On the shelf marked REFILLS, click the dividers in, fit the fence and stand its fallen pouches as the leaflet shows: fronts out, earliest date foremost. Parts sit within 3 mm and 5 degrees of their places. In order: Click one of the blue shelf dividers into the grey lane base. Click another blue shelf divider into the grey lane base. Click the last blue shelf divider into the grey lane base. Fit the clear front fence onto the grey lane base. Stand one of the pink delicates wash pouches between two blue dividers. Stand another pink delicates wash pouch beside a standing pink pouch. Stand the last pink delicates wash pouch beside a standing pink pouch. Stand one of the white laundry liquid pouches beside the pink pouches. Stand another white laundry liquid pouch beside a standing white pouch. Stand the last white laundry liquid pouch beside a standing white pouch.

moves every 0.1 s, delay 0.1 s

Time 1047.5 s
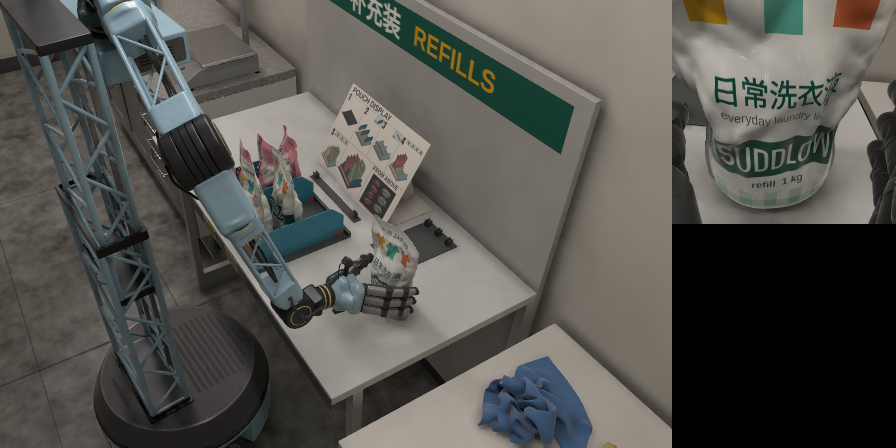C541 R530798533585520550551496414152t500408676i530591678m500591678r470590678e431676498

R487495493
R482491490e496486491
R478487486e500480491
R478484487e503476493
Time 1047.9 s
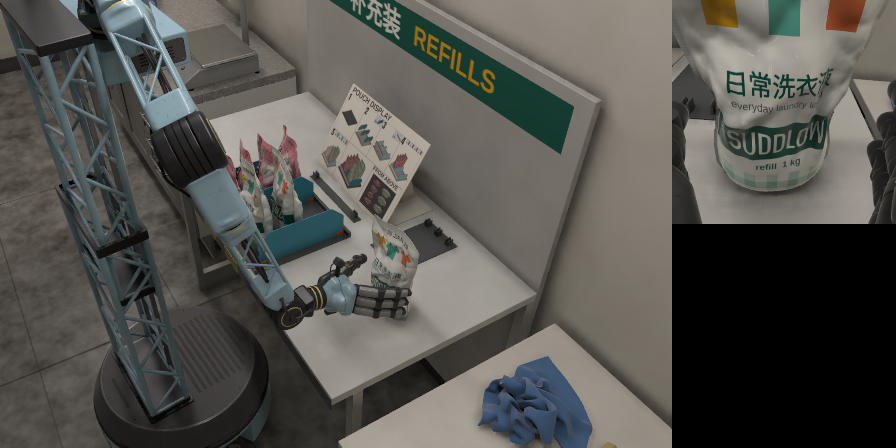C541 R524795529585520549551496414152t500408676i530591678m500591678r470590678e429673496

R480483488e507476496
R485487491e506482498
R490491494
R495495497
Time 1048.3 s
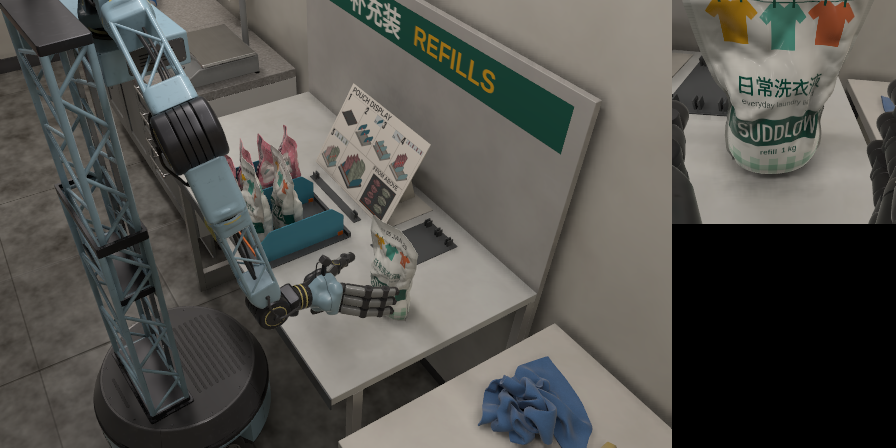C541 R517789525585520549551496414152t500408676i530591678m500591678r470590678e431664493

hold
hold
hold
hold
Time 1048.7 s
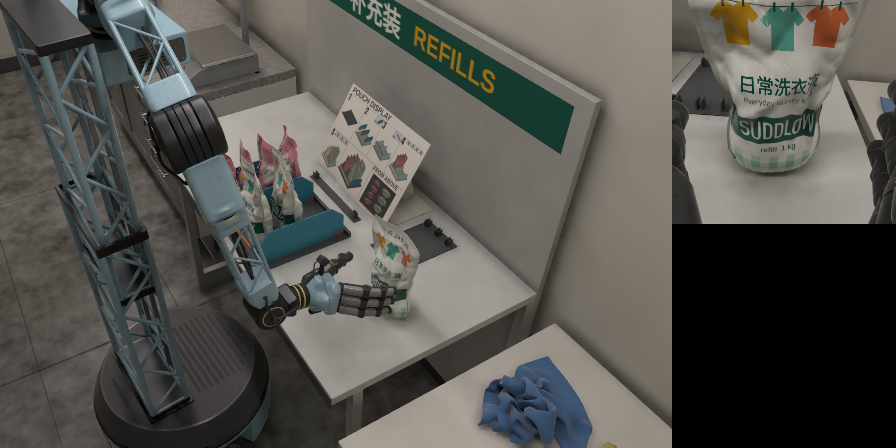C541 R516789524585520550551496414152t500408676i530591678m500591678r470590678e430662493

hold
hold
hold
Rr500501500
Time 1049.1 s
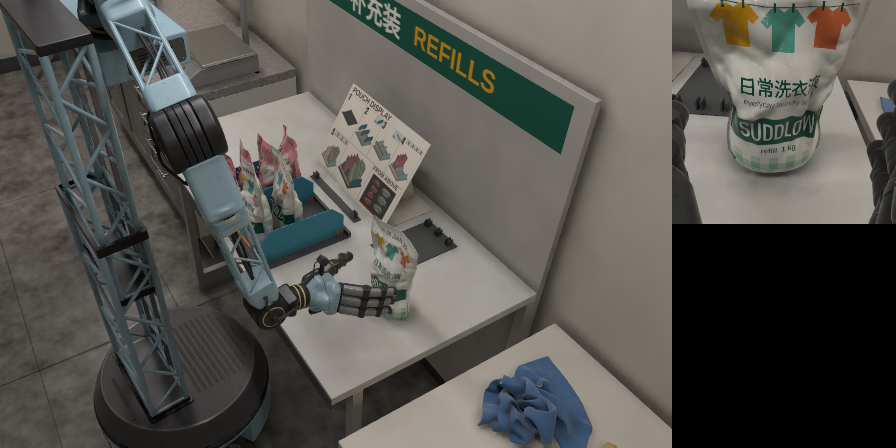C541 R516789524584520550551496414152t500408676i530591678m500591678r470590678e430662493

Ri500506497r500507497
Ri500516492r500517491
Ri500521488r500522487
Ri500526482r500517490
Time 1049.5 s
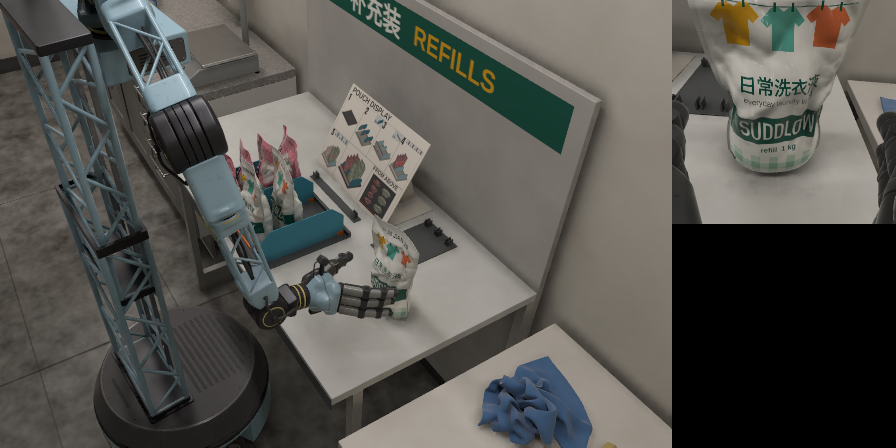C541 R516789524584520550551496414152t500408676i530602673m500591678r470602673e430662493

Rr500515489
Ri500512491r500511491
Ri500505496r500509493
Rr500504497
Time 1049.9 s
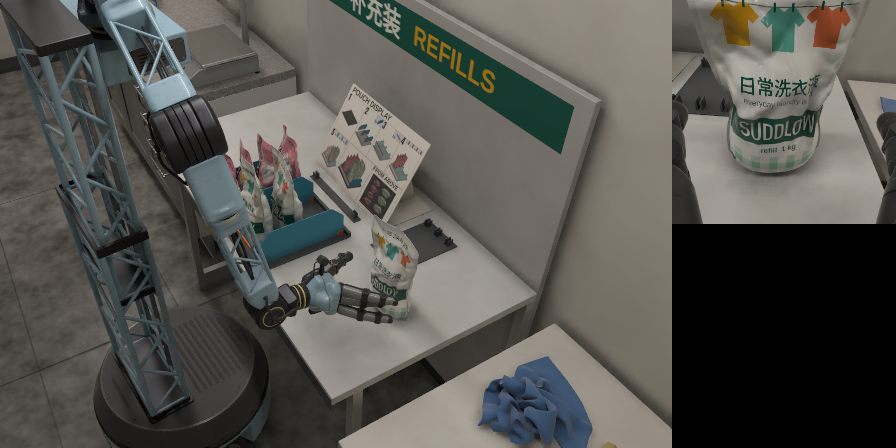C541 R516789524585520550551496414152t500407676i530625657m500591678r470621660e430662493

Rr500503498
R500498500499500500500t500503500m500497500
R500496500496500501500t500506500m500493500
R500492500492500501500t500509500m500491500
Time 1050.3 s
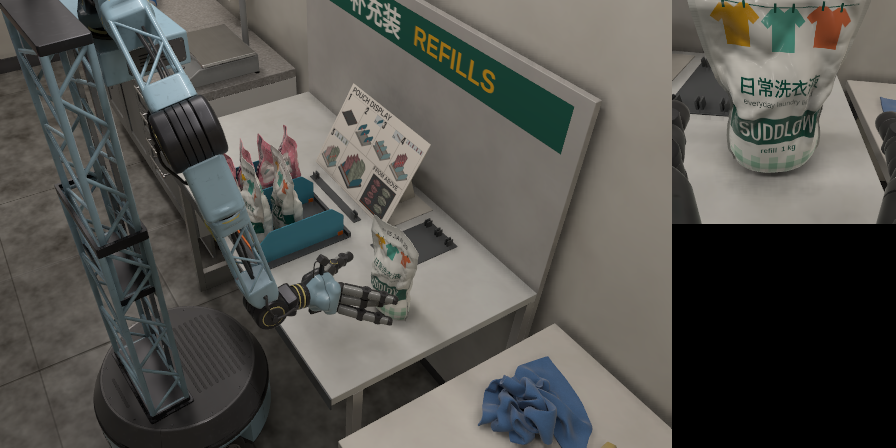C541 R516788524585520550551496414152t500410676i530621660m500588678r470625656e430662493

R500485500485501501500t500510500m500490500
R500479501479501501500t500510500m500490500e515451499
R501475500475500502500t500508500m500490500e524440505
R502474501473499503500t500507500m500490500
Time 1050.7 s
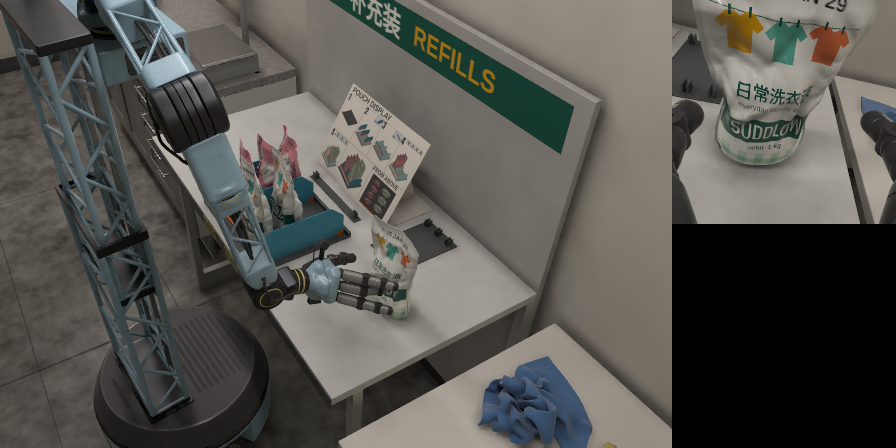C541 R516782524585532542550477417130t500422676i530621660m500575678r470625657e433649491

R502472501471498504500t500506500m500490500
R501468501470496505500t500506499m500489500
R501467501469494507500t500507499m500489500
R503467502469493509500t500508499m500489500
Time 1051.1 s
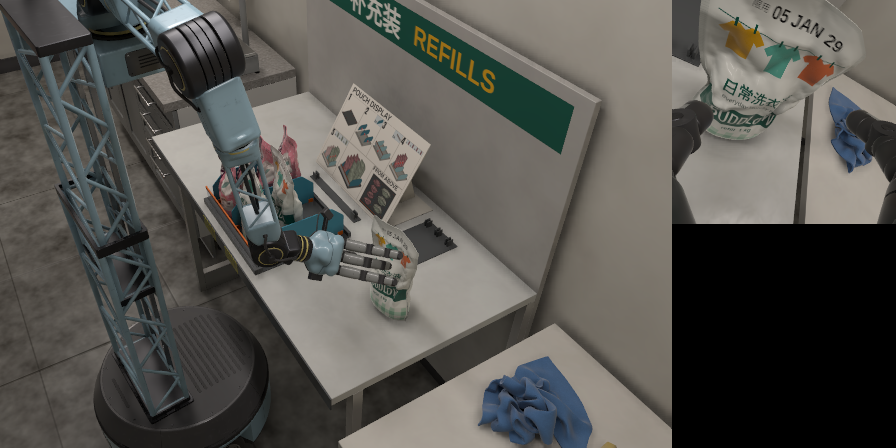C541 R516771524581552528555449434110t500429676i530621660m500562678r470625657e441624495

R504467502470491510500t500508500m500489500
R504466501471490511500t500509500m500489500e528434545
R505468502471489513500t500509500m500488500e518439541
R505472503472488515500t500509500m500488500e517445544
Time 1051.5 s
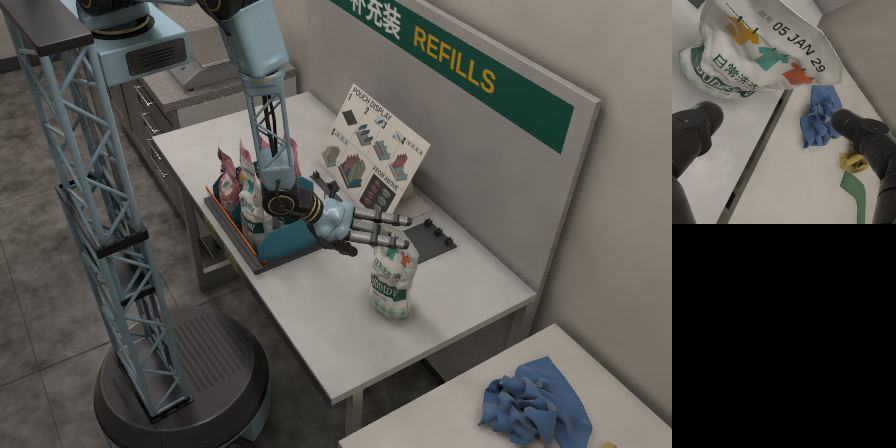C541 R517758524570571512570437466087t500438676i530621660m500548678r470625657e454597511

R508477506474486517500t500509500m500488500e521453552
R512481509477484518500t500509500m500495500e524461557
R515485510480482519500t500510500m500495500e527469562
R516488511482480521500t500511500m500496500e529477565
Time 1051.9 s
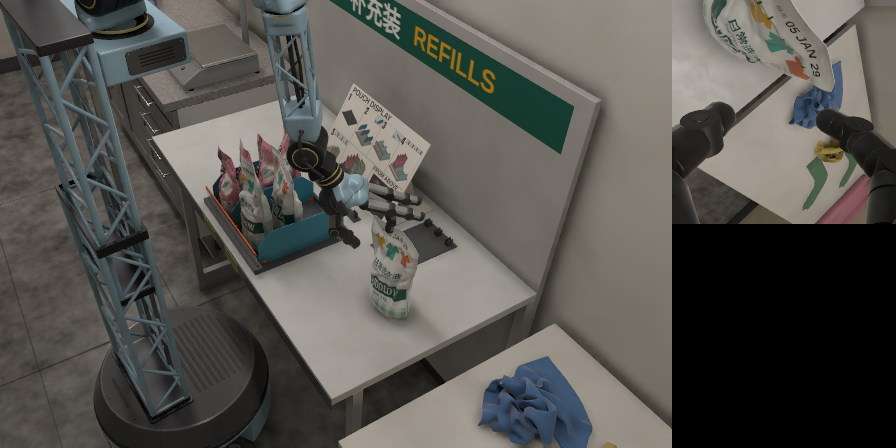C541 R520750526550586498586450502066t500448676i530621660m500537678r470625657e461578528

R518492513485478522500t500511500
R520495515489476522500t500511500
R520498513494475522500t500504499i500503497m500492498r500498502
R520500512498474521500t500501500i500504496m500499500r500499500
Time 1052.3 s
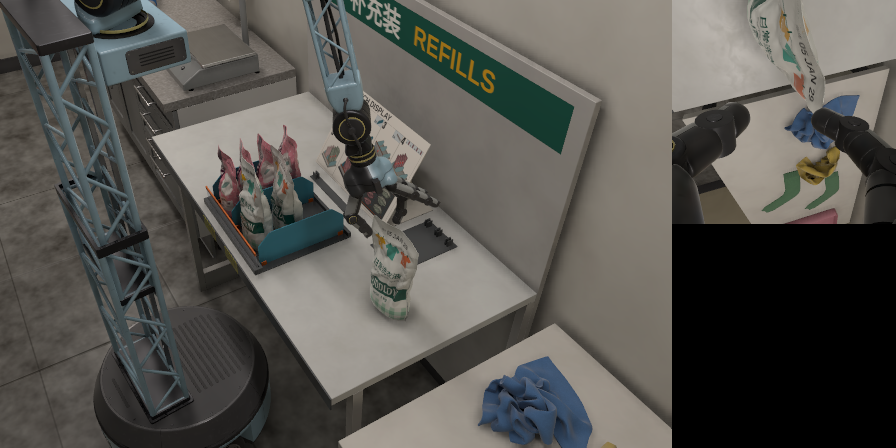C541 R526747531525597494590480538050t500460676i530621661m500533678r470625657e470571548

R519505511501476519500t500502500i500504496m500502500
R520515512503481514500t500505499i500504496m500497499
R517530512503487509500t500511498i500501499m500485496r500499500
R510545508502494504500t500501501i500505496m500502501r500505496
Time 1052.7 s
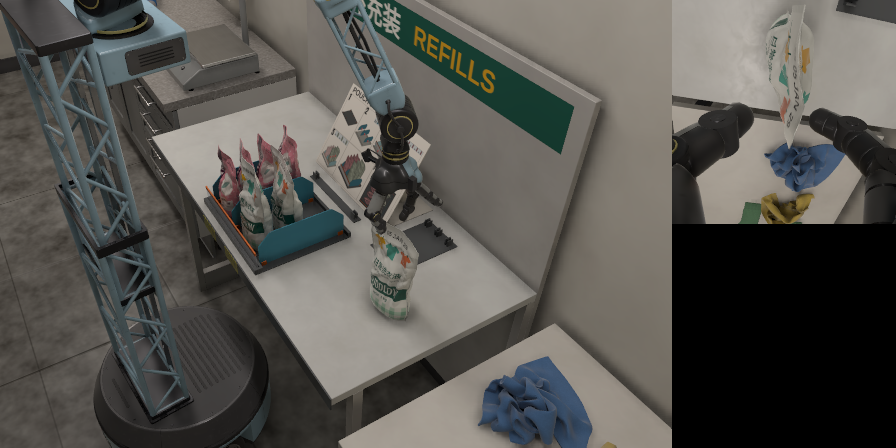C541 R532751536502600500577499564043t500464675i530620661m500529677r470619662e470580539

R503551503t500499501i500503497r500503497
R500546500i500505496
R499534498i500505496r500505496
R499523499r500503497
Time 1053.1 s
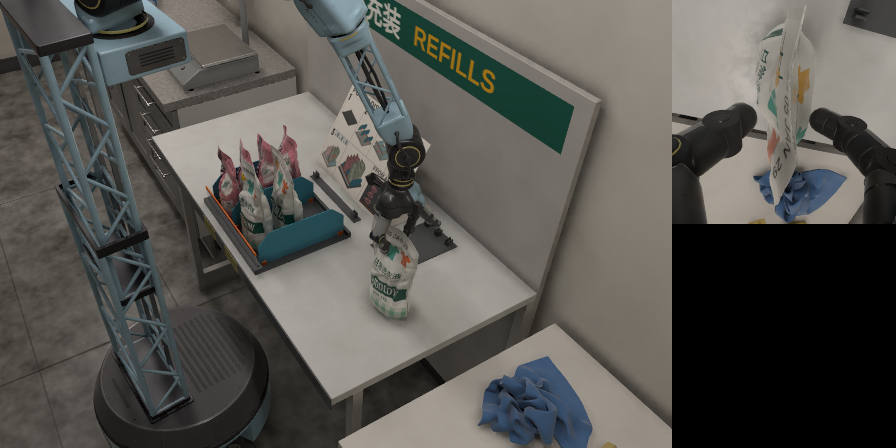C541 R534770538499600501575500567044t500465676i530620661m500532678r470617663e476598538

R499513500i500503497
R500505500r500505496
R500501500r500505495
Rr500505496
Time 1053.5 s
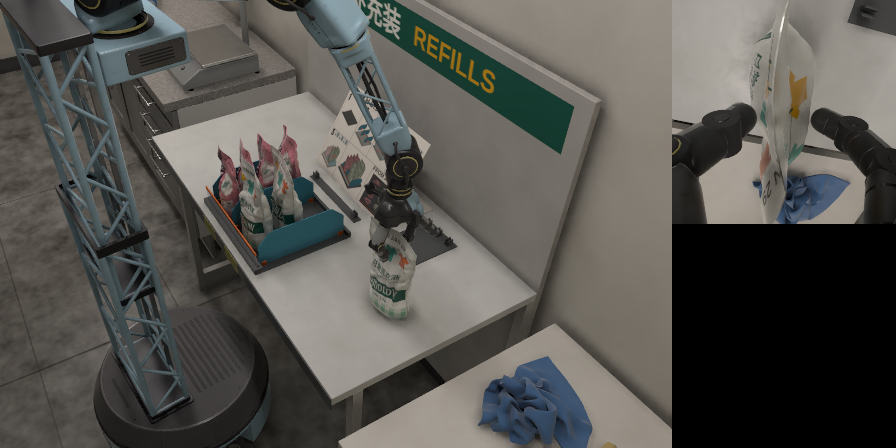C541 R534775537500600501575499566045t500465676i530624657m500533678r470618662e478604538

Rr500505496
hold
Rr500504496
hold
Rr500504497
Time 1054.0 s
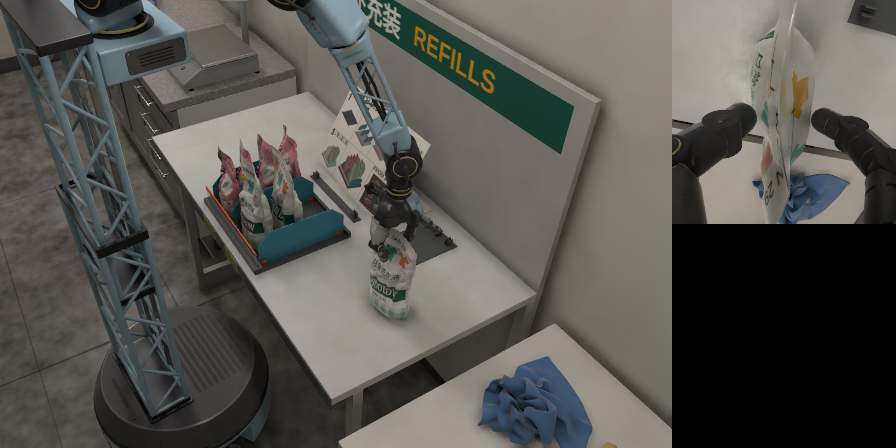C541 R534775537500600501575499566045t500465676i530624657m500534678r470622660e478603538

Rt500503500m500496500r500504497
Rt500505500m500494500
hold
Rt500505500m500494499
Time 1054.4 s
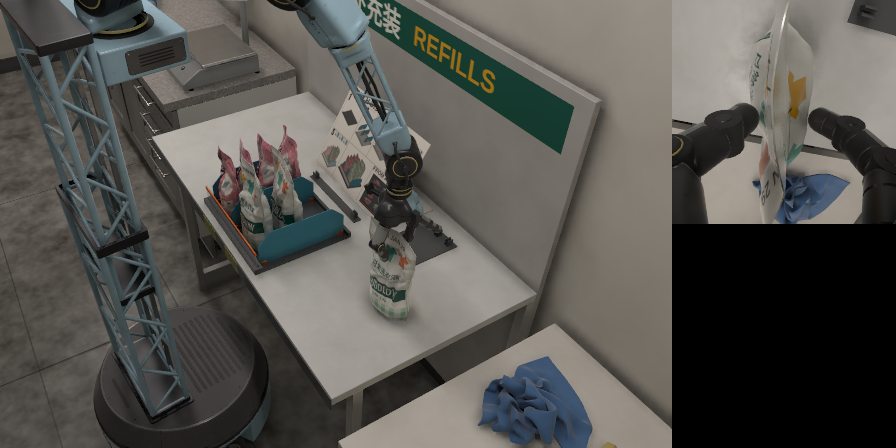C541 R534775537500600501575499566039t500468676i530624657m500530678r470624658e478603538

Rt500505500m500494500
Rt500505500m500494500
Rt500505500m500494500
R500500500t500505500m500493499
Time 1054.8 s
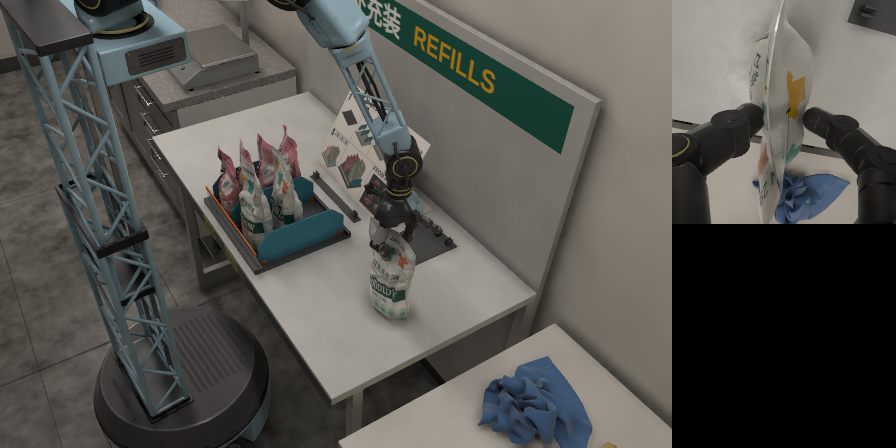C541 R534775537500600501575499566030t500472676i530624657m500526679r470623659e478603538

Rt500505500m500493499
Rt500506500m500492499
R500500501t500506499
Rt500507499m500497499
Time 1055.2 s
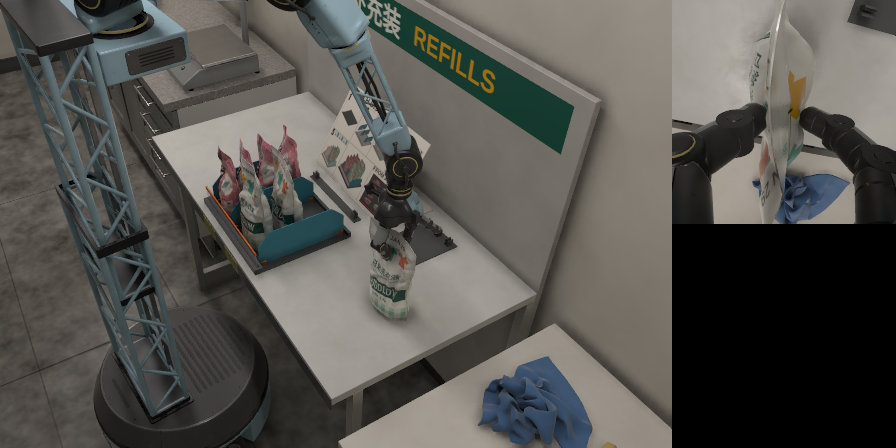C541 R534775537500600501575499566024t500476677i530624657m500523679r470623659e478604538

Rt500504498m500493497
Rt500509497i500495504m500483494r500499501
Rt500514494i500493506m500475490r500495504
Rt500516494i500492506m500474489r500491507
